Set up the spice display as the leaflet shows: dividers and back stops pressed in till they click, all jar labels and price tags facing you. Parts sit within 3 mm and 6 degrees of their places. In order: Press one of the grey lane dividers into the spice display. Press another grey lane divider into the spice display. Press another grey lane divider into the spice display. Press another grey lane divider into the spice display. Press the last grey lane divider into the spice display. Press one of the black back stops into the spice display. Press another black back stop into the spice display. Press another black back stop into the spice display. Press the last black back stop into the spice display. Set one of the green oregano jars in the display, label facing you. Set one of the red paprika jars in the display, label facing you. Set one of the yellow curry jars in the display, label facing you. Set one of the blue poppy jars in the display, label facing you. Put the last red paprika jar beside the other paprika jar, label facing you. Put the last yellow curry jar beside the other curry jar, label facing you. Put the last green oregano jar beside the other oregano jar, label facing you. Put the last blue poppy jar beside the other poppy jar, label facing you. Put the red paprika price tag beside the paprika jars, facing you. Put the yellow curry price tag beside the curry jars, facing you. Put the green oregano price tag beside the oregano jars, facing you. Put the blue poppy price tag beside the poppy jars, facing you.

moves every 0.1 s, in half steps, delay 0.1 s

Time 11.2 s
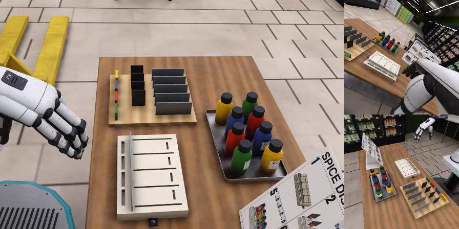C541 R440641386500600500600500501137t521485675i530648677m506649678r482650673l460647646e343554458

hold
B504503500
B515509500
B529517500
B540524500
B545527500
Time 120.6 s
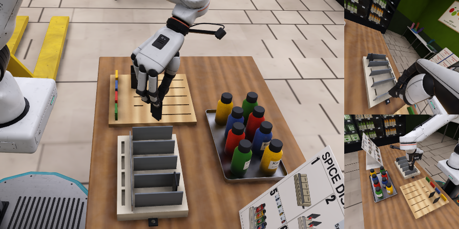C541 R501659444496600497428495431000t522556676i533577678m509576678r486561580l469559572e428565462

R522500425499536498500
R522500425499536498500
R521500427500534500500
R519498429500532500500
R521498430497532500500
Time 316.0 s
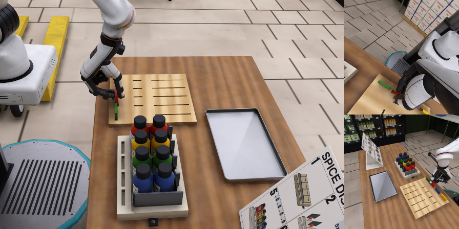C541 R461689487535594504407535490005t522535679i529560666m507563665r486557594l470555585e389554509

hold
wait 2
Rt500490498i500503502
Rt500492498i500503503
Rt500490498
Rt500506500i499500500
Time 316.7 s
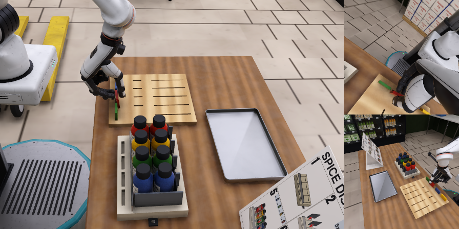C541 R461689487535594504407535490014t522528677i529563669m507563665r486557594l470555585e389554509

Rt501513500
Ri500499498
Rt501510500
Rt501510499i501499499
Rt501512499i500497499m500500498
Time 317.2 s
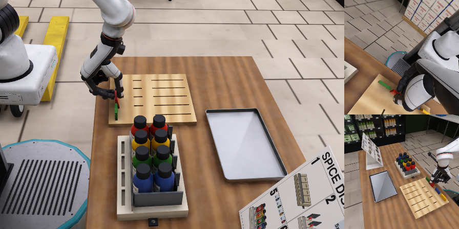C541 R461689487535594504407535490003t523539678i529563667m507563665r486557594l470555585e389554509

Ri500496500
Rt500511500i499495499m500498497
Ri499494498m500496497
Rt499506499i499496497m500497499
Rt499504498i500498498m500500501
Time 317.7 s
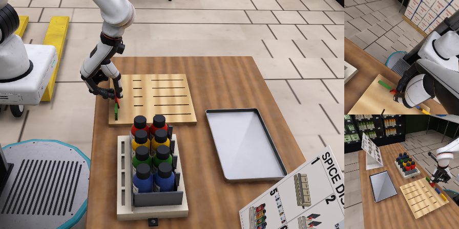C541 R461688487535594504407535490000t522541679i528562669m507561662r486557594l470555585e389554509

R503504500t498499498i500499499
Rt498498499i500499499m500502502
R506502501t499501498
R506500501t500505498
R506500501
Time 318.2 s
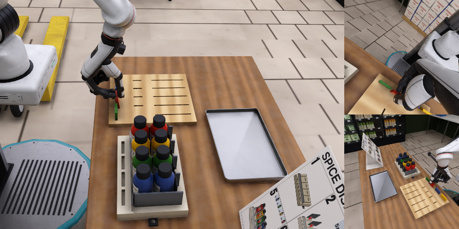C541 R462689487535594504407535490002t521538677i528561667m507562664r486557594l470555585e390554509

hold
R503502500t501506500
Rm500502502
Ri500501501m500503503
Rt501506500m500504503
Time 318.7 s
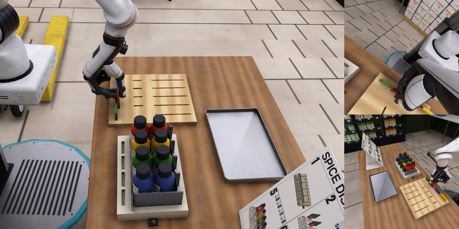C541 R463689487535594504407535490002t521539678i528561667m507562664r486557594l470555585e390555509

Rm500504503
Rt502506500
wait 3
Rt501495499m500499500
Rt503497499
Rt504497499
Rt503495499m500502501
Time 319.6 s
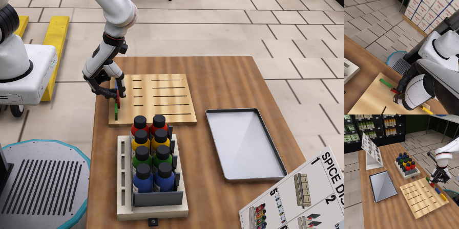C541 R463689487535594504407535490004t524536678i528562668m507561663r486557594l470555585e391555509

Rt502493499i500501500m500505502
Rt499491500
Rt496488500m500505504
Rt495491500i500500501m500501502
Rt497498500i500500501
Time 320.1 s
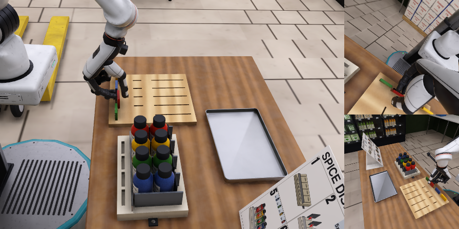C541 R463689487535594504407535490019t523524677i528563668m507567666r486557594l470555585e391555509

Rt499505500i500501501
Rt500507501m500499501
Rt500505500
Rt500503500
hold
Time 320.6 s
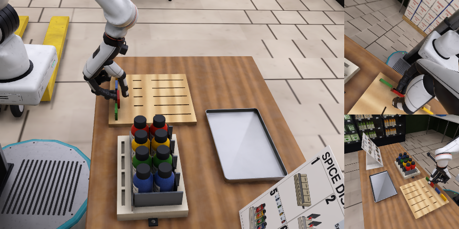C541 R463689487535594504407535490014t521529677i528564669m507565668r486557594l470555585e391555509

R496498501t500501500
R494500499
R494502499500502500500
R496504498500504503500
R498504497501506504500
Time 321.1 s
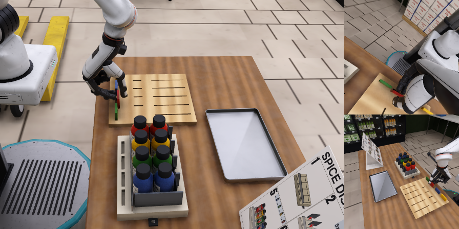C541 R462689487534594503406534491014t521530677i528564669m507565668r486557594l470555585e391555509

R500506497501506504500
R502506496501504504500
R500504497500504503500
R500502497
R502500499
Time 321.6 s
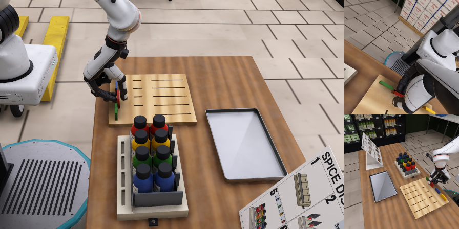C541 R462691486531595502405531495014t521530677i528564669m507565668r486557594l470555585e394556508

hold
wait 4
Rt499505501
hold
Rt500506501
Rt501508500
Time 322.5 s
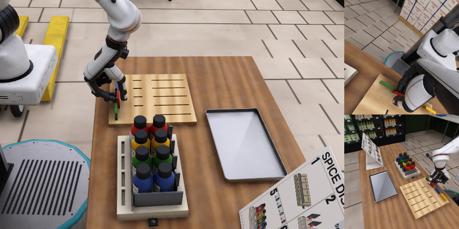C541 R463691486531595502405531495009t521534678i528564669m507565668r486557594l470555585e394556508

Rt502510500
Rt502510499
Rt502513498i501500501
Rt502515497i500498500m500500499
Rt501516496
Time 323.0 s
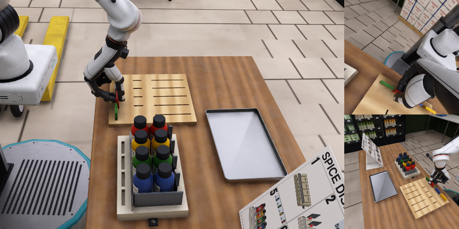C541 R463691486532595502405532495003t522542679i529566670m507566668r486557594l470555585e394556508

Rt501517496i500496499m500499498
Rt500517496i500495498m500497498
Ri500496498m500495497
hold
hold
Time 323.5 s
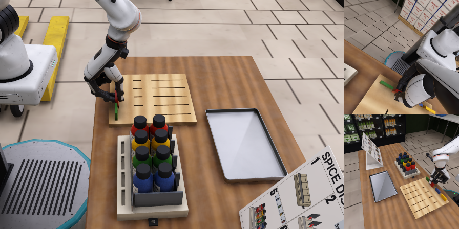C541 R463691486532595502405532495002t522544678i529566671m507568668r486557594l470555585e394556508

hold
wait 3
R498498501
R498496501
R499490498
R499486498
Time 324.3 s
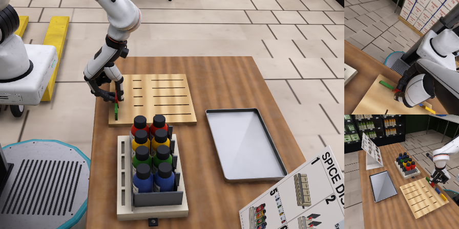C541 R463690486531595502405532495002t522544678i529567671m507567668r486557594l470555585e394556508

R499482498t499511498m500498500
R500482500t500514497m500496499
R500484497t499515496m500496499
R499488498t499517496
R499492498m500495498
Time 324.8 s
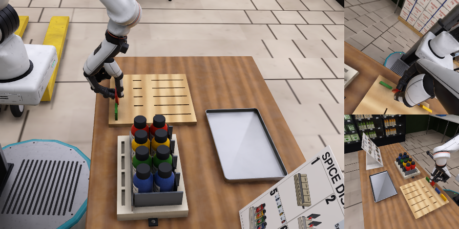C541 R463686486531595502405531495002t522544679i529567671m507567669r486557594l470555585e391555509

Rt499517495m500494496
hold
hold
hold
R498488497
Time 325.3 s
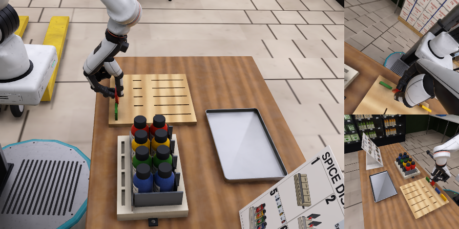C541 R463685486531595502405531495002t522544678i529567671m507567669r486557594l470555585e391555509

R500476493
R501472484
R503476473
R504484458498498501500
R506492444
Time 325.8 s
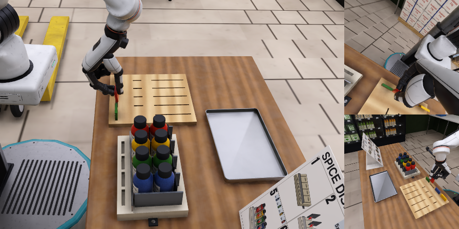C541 R463679480531595502405532494001t521545678i529567671m507567668r486557594l470555585e389554508

R506500434500498500500
R507500428499496498500
R506500424
R506500421497498500500
R508500422497498500500
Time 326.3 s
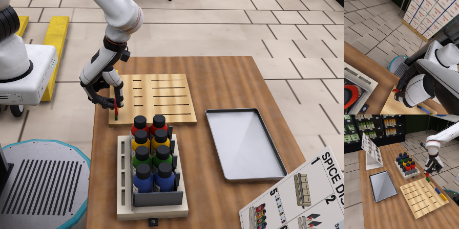C541 R466680460531595503405532492000t521545678i529567671m507567668r486557594l470555585e395556502

R507500428497496500500
R506502434
R507504438496498498500
R509508444
R511512455
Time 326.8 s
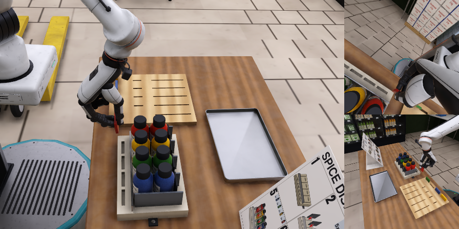C541 R468681443532595503406532489000t521545678i529567671m507567668r486557594l470555585e400560495

R510514460497500500500
R511514467
R510510473
R508508477
R506506481
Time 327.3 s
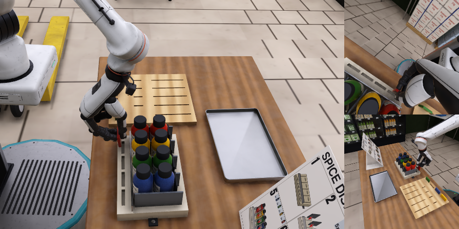C541 R471685433532595502406532489000t521546678i529567671m507566668r486557594l470555585e405563490

R505504486
R502500493
hold
hold
hold
hold
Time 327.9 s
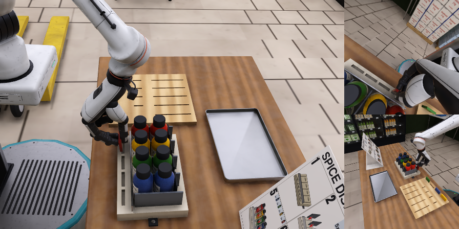C541 R472685432532595502406532489000t520546678i529567671m507566668r486557594l470555585e406564489

hold
hold
R497498502
hold
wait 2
R501500502499500498500
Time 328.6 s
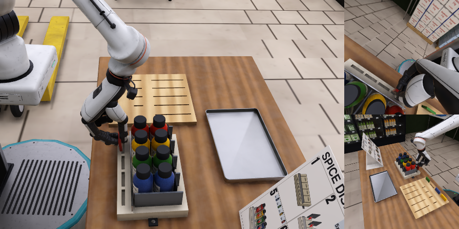C541 R472685432532595502406532489000t520547678i529567671m507566668r486557594l470555585e406564489

R502504503496498498500
R502506503496498498500
R502504503496498498500
R500502503
R498502501
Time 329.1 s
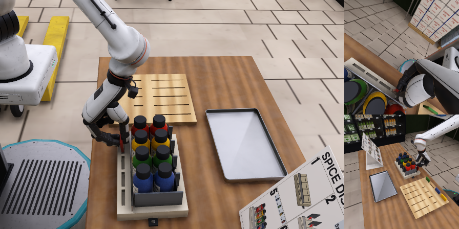C541 R473687432533594500407533487000t520547678i529567671m507566668r486557594l470555585e406564490

hold
hold
hold
hold
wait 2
R500500500
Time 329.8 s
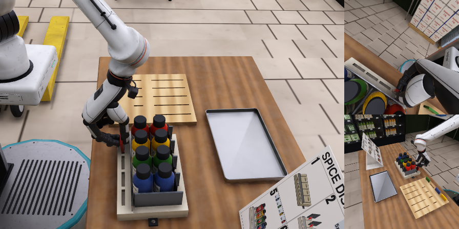C541 R473687432533594500407533487000t520547678i529567671m507566668r486557594l470555585e406564490

hold
hold
R498500501
hold
R498502501
R498502501
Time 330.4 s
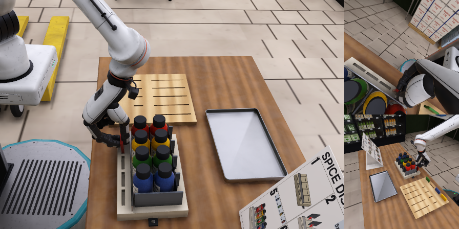C541 R473687432533594500407533487000t520547678i529567671m507566668r486557594l470555585e406564489

R498502501
R498502501
R498504501
R498504501
R500504500
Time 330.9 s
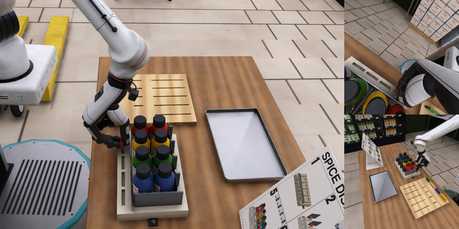C541 R473689432533594500407533487000t520547678i529567671m507566668r486557594l470555585e407564489

R500502500
hold
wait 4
Rt502510498i500503501m500505503
Rt502509499i500503502m500506504
Rm500506504
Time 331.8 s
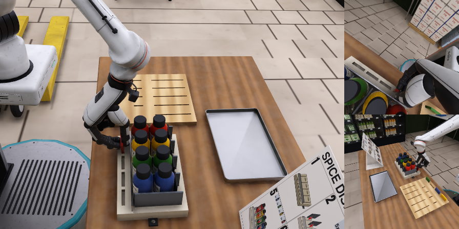C541 R473689432533594500407533487000t520548677i529569672m507569669r486557594l470555585e407565489

Rt503509499m500504503
Rt503511498i500498500m500501502
Rt503512497i500497500m500499501
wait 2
Rt501502498i500504502
Rt500500499i500506503
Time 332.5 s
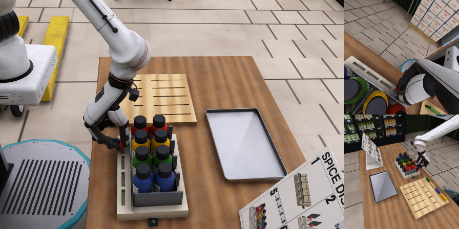C541 R473689432534594499407533487001t521549678i529572675m507572674r486557594l470555585e407564489

Rt500499499i500507503
Rt501503498i500502500
Rt502507497i500499499
R498498501t503511497i500497499
Rt502508499i500497499
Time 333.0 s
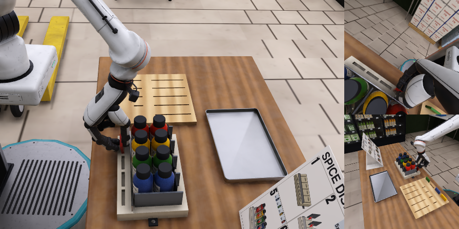C541 R473689432533594500407533487004t522549676i529576677m507572673r486557594l470555585e407565489

R498494501t501506500
R498492501t501506500
R498490501m501498499
R497486500t500507499i500498499
R496482501m500496498
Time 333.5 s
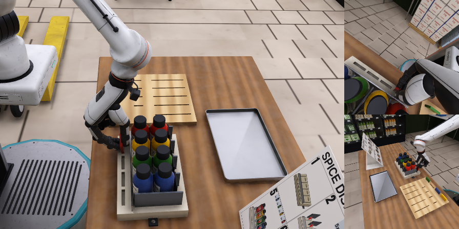C541 R473688432533594500407533487001t523551678i530574676m508573674r486557594l470555585e407564489

R496482501i500496498m499495497
R494484502t499505498m499494497
R493482500
R490484500
R490488500
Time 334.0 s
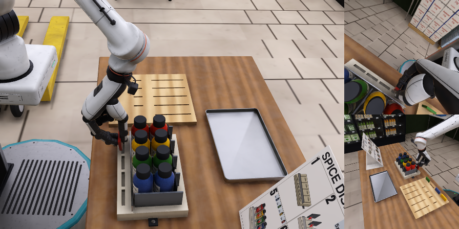C541 R472683432534594499407533487001t522550677i530573675m508571673r486557594l470555585e404563490

R493494500
hold
hold
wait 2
R500502503497496500500
R502506503494494499500
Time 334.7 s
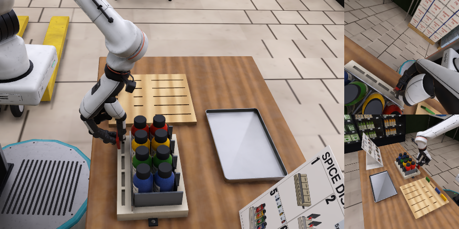C541 R471683432533594499407533485001t522550677i530573675m508570673r486557594l470555585e404562491

R504508505493494498500
R504510502493494498500
R504512502493494498500
R505512504493494498500
R504508502494496499500
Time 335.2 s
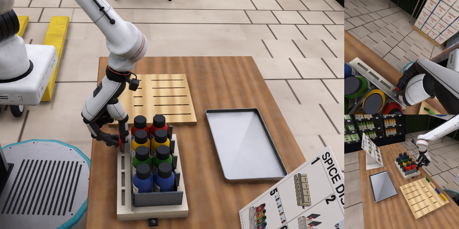C541 R473686432535593496408534478001t522550677i530573675m508570673r486557594l470555585e404562492

R501502502497498500500
R498500501
hold
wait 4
R499500498
hold
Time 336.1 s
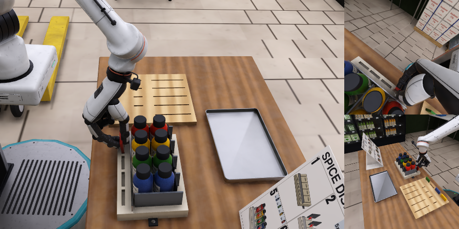C541 R473687432536593495409533477001t522550677i530573675m508570673r486557594l470555585e404562492

hold
R498500501
R498502501
hold
R498502501
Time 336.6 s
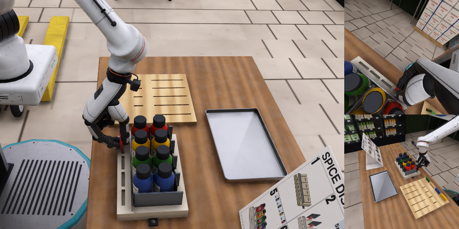C541 R473688432536593495409533477001t522550677i530573675m508570673r486557594l470555585e404562492

R498504501
R500506500
R500504500
R498504501
hold
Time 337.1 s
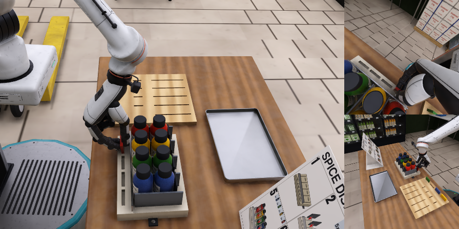C541 R474689432536593495409533477001t522550677i530573675m508570673r486557594l470555585e405563492

hold
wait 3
Rt500504498i499503500m501507503
Rt500505498
Rt500506498i499503500m501507503
Rt500507499i500503500m500506503
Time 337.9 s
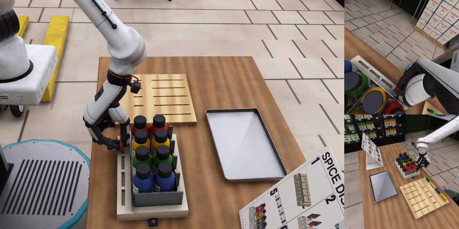C541 R474689432536593495409533477005t523551677i529576675m509577676r486557594l470555585e405563492

Ri501504501m500506502
Rt499507499i501505501m500505501
Rt499506499i501506501
hold
Rt499505499i500502501
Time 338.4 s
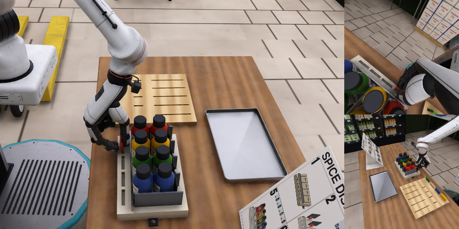C541 R474689432536593495409534476010t522552677i530583676m509583677r486557594l470555585e405563492

Rt499505498
Rt498504497
Rt498501498
Rt498502498
R497498500t498504498
R498496501t498506499
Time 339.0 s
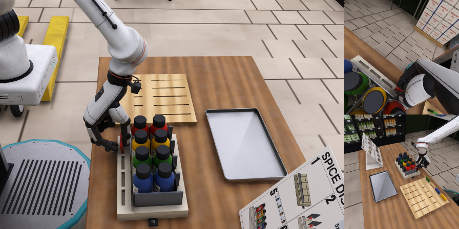C541 R474689432536593495409533477012t521550676i530584677m509583677r486557594l470555585e405563492

R501496502
Rt498503501
Rt499503501
hold
R498498501t499503499
